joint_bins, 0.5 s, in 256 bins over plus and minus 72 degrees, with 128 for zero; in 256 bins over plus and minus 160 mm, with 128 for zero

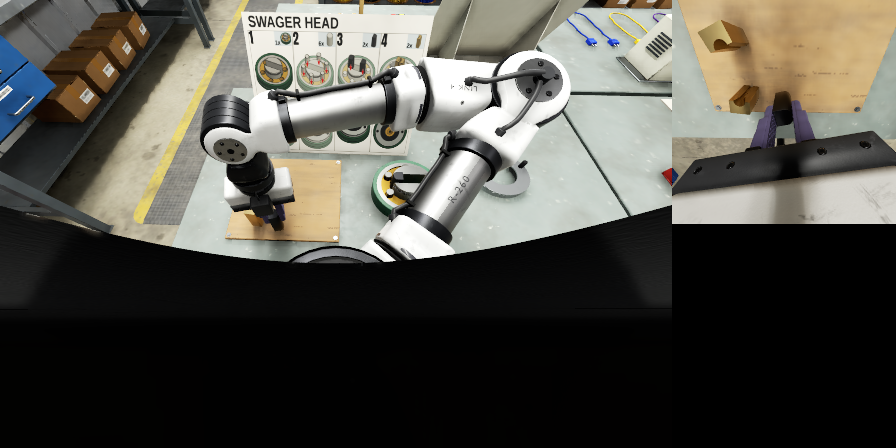R joints 46 105 -75 146 111 -86 -91, 470 134 57, 0 0 -100, 21 -98 0, 22. Torso joints 520. Base. Head 0 63. Camera 233 0 483, 45 0 -89, 0 -100 0

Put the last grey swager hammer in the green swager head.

131 131 142 123 141 121 124 34 128 128 128 128 128 128
